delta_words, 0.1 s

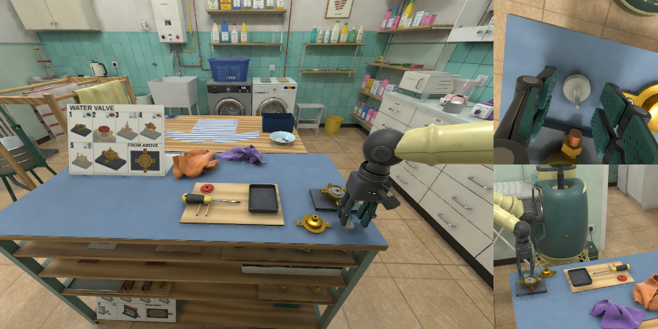R 315 427 372, 0 100 0, -100 0 8, 47. Camera 474, 0 55 84, 100 0 0

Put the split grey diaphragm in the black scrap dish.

R up 30 tipaway 0
